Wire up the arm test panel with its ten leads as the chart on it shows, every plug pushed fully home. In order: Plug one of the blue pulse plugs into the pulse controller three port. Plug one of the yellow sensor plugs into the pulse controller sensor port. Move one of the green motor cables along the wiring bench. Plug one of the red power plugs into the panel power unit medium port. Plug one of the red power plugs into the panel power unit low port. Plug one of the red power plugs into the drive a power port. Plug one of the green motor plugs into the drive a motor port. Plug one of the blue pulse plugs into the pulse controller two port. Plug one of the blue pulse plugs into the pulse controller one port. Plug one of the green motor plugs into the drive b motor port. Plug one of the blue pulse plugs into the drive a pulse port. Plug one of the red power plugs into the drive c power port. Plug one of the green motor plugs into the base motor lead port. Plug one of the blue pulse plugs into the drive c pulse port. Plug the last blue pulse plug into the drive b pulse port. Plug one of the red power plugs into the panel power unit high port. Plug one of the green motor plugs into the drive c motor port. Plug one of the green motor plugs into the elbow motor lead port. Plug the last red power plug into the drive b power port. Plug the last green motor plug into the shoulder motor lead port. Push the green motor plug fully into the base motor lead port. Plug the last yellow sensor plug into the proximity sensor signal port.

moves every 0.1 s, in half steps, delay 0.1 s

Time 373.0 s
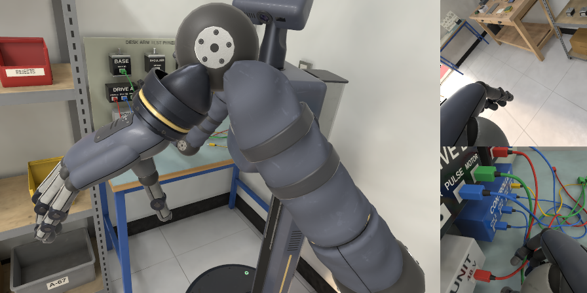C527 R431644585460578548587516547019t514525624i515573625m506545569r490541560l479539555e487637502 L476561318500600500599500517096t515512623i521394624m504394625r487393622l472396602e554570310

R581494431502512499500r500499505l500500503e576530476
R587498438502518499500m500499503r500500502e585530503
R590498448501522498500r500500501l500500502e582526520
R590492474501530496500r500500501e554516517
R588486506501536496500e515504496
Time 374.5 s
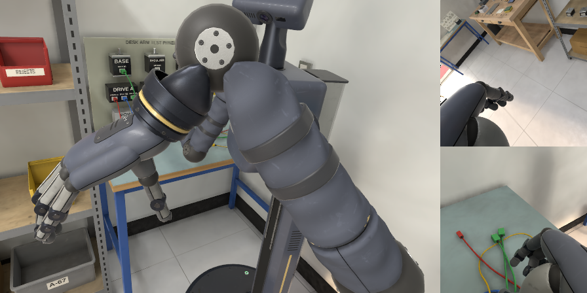C527 R496634591516576563594507468020t515523624i515572625m506544574r490540566l479539560e483635503 L475562318500600500599500517096t515512623i521394624m504394625r487393622l472396602e553570310

R571486552501538496500e442458563
R567482551500538494500e456458578
R569484550498538494500e466456583
R568498546499538496500e469452580
R560530540499536496500e491468570
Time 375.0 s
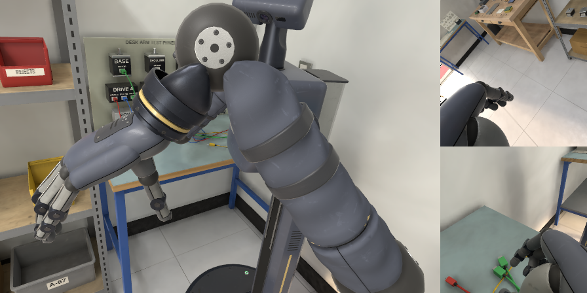C527 R517630604540576552578503437020t515523624i515572625m506544574r490540566l479539560e471623523 L475561318500600500599500517096t515512623i521394624m504394625r487393622l472396602e553571310

R549560531499532496500
R536582520499526496500
R524592506499520498500
R516580500500514500500
R513558501500508500500
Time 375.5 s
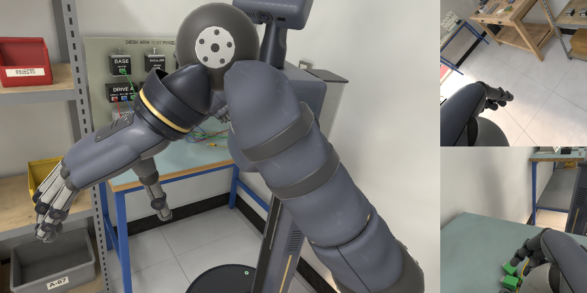C527 R528649609554575539559500419020t515523624i515572625m506544574r490540566l479539560e476623533 L476561318500600500599500517096t515512623i521394624m504394625r487393622l472396602e553571310

R507530502500504500500
hold
R500500500
hold
hold
hold
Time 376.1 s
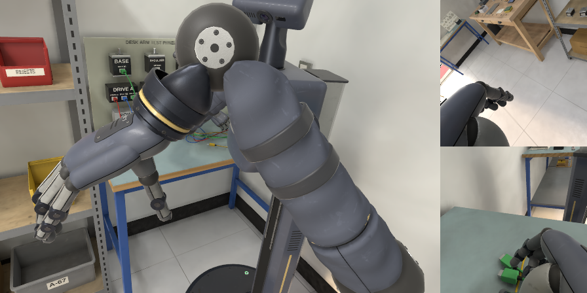C527 R529655609555574538557500418020t515523624i515572625m506544574r490540566l479539560e478624533 L475562318500600500599500517096t515512623i521394624m504394625r487393622l472396602e553570310

R520518497500502500500t500495500i499504500
R538534494500504500500
R532538498
R516534500501502502500i500501500
R505522497
